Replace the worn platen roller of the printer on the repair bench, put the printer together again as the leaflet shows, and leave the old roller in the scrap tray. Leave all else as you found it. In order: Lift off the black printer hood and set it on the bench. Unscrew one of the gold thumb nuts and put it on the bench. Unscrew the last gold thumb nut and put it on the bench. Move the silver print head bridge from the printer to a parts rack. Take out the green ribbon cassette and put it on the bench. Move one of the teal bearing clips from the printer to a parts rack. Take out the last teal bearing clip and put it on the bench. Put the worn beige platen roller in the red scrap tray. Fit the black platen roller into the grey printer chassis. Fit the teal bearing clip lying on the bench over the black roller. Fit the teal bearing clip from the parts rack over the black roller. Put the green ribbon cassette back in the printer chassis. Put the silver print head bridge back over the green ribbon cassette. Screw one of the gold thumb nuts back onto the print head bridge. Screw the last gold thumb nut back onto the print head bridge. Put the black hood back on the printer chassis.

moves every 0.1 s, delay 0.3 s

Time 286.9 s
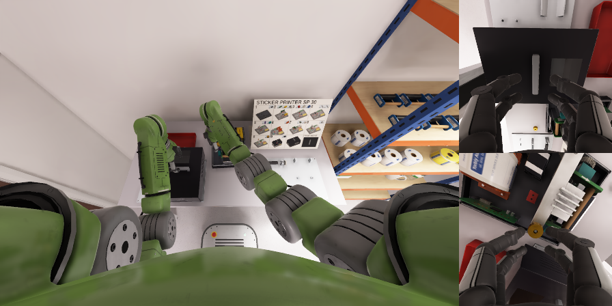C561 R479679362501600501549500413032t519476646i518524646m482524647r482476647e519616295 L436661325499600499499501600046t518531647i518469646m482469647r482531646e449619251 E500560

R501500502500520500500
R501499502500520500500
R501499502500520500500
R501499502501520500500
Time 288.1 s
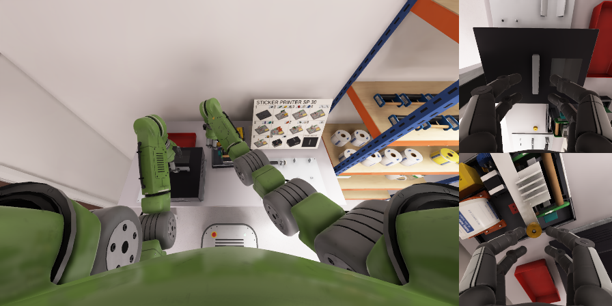C561 R479679365501600500466500406032t519476646i518524646m482524647r482476647e518614298 L436661325499600499499501600046t518531647i518469646m482469647r482531646e449619251 E500560

R503499501500520500500
R503499501500520500500
R503499501500519500500
R503499501500519500500
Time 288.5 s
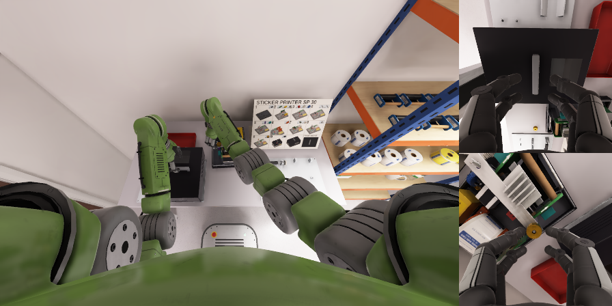C561 R479679366501600500442500419032t519476646i518524646m482524647r482476647e518614299 L436661325499600499499501600046t518531647i518469646m482469647r482531646e449619251 E500560

R503499501500520500500
R503499500500520500500
R504499500500520500500
R505499500500520500500
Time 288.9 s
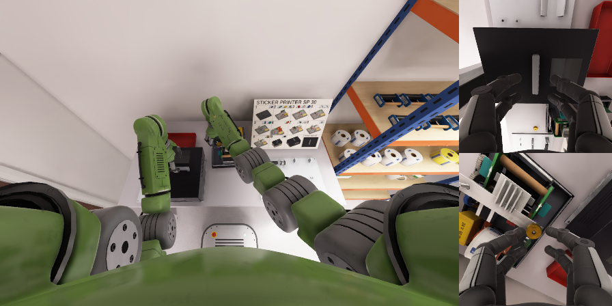C561 R480679368501600499421500438032t519476646i518524646m482524647r482476647e518614300 L436661325499600499499501600046t518531647i518469646m482469647r482531646e449619251 E500560

R504500500500520500500
R504500500500519500500
R504499500500519500500
R504498499501520500500
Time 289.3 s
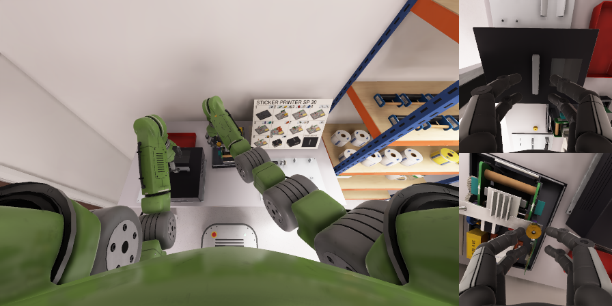C561 R481679368501600499407500464032t519476646i518524646m482524647r482476647e518614300 L436661325499600499499501600046t518531647i518469646m482469647r482531646e449619251 E500560

R504499499500520500500
R504500498500520500500
R504499499500519500500
R504500498500519500500
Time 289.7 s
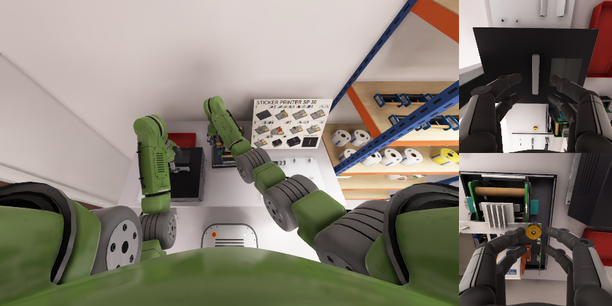C561 R483679368501600499400501491032t519476646i518524646m482524647r482476647e519615300 L436661325499600499499501600046t518531647i518469646m482469647r482531646e449619251 E500560

R504499498500520500500
R504500497500520500500
R504499498500519500500
R504498498500519500500
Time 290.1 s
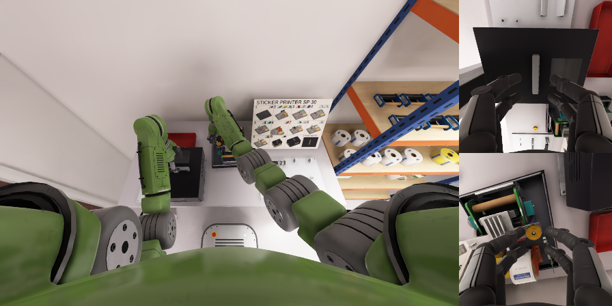C561 R484679369500600499402501519032t519476646i518524646m482524647r482476647e520615300 L436661325499600499499501600046t518531647i518469646m482469647r482531646e449619251 E500560

R504498497500520500500
R504499497500520500500
R503500497500515500500
R502500498500508500500
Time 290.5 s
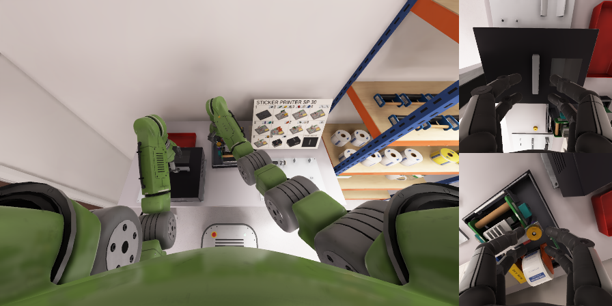C561 R485679368500600498411501546032t519476646i518524646m482524647r482476647e521616299 L436661325499600499499501600046t518531647i518469646m482469647r482531646e449619251 E500560

hold
hold
hold
hold
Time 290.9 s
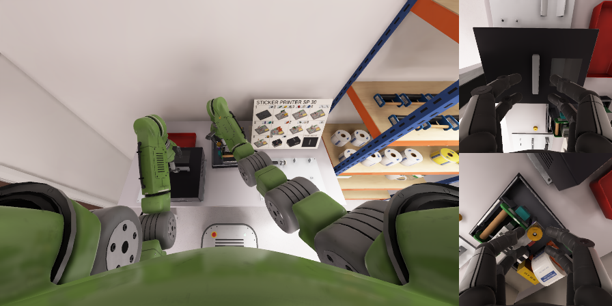C561 R486679368500600498421501561032t519476646i518524646m482524647r482476647e521618298 L436661325499600499499501600046t518531647i518469646m482469647r482531646e449619251 E500560

R502500499
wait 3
Rt500504500i500496500m500495500r500506500
hold
Rt500504500i500495500m500495500r500506500
Rt500504500i500496500m500495500r500506500
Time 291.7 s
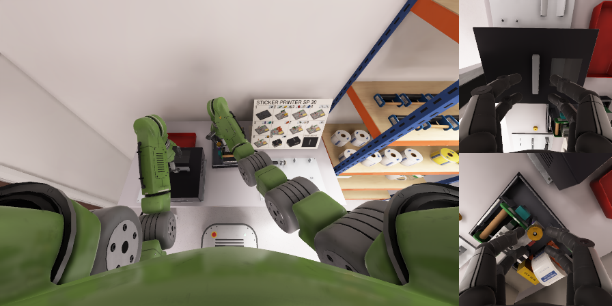C561 R486679368500600498421501561032t519476646i518524646m482524647r482476647e521618298 L436661325499600499499501600046t518531647i518469646m482469647r482531646e449619251 E500560

Rt500504500i500496500m500495500r500506500
Rt500499500i500495500m500495500r500506500
Ri500501500m500495500r500506500
Ri500501500m500495500r500506500
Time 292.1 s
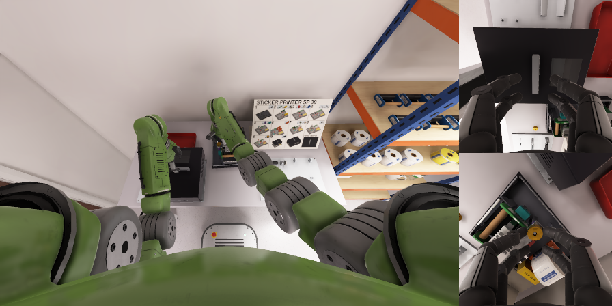C561 R486679368500600498421501561023t519480647i518519646m482518647r482483647e521618298 L436661325499600499499501600046t518531647i518469646m482469647r482531646e449619251 E500560

Rm500495500r500506500
Rm500495500r500506500
Rm500495500
Rt500501500i500498500m500499500r500502499
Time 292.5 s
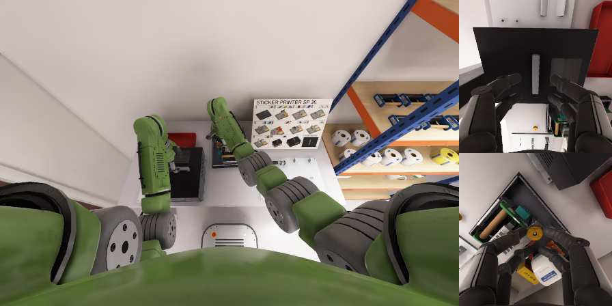C561 R486679368500600498421501561024t519479647i518519647m482512647r482490647e521618298 L436661325499600499499501600046t518531647i518469646m482469647r482531646e449619251 E500560

Rt500505499i500492498m500494497r500507497
Rt500502500i500497500m500496499r500502499
Ri500498499m500497499r500503499
Rt500505499i500493498m500492497r500508497
Rt500508497i500488495m500487494r500513493
Rt500509497i500487495m500486494r500514493
Rt500509497i500486495r500514493
Rm500486494
hold
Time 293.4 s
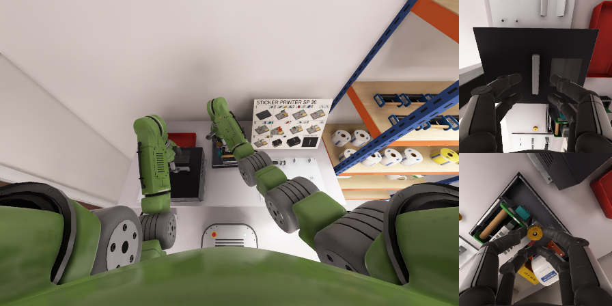C561 R486679368500600498421501561020t519482646i518517646m482507647r482496647e521618298 L436661325499600499499501600046t518531647i518469646m482469647r482531646e449619251 E500560

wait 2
R500499499501496500500
R499499500501488500500
R498499501500482500500
R498498501500480500500
R498499500500480500500
R498499500500480500500
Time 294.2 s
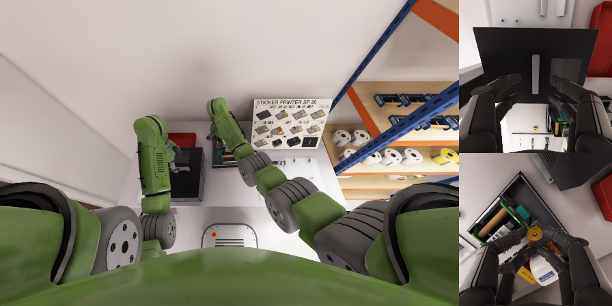C561 R486679368500600499417501555019t519482647i518517646m482507647r482496647e521618298 L436661325499600499499501600046t518531647i518469646m482469647r482531646e449619251 E500560

R497499500500480500500
R497499500500480500500
R497499499500480500500
R497499499500480501500i500488496
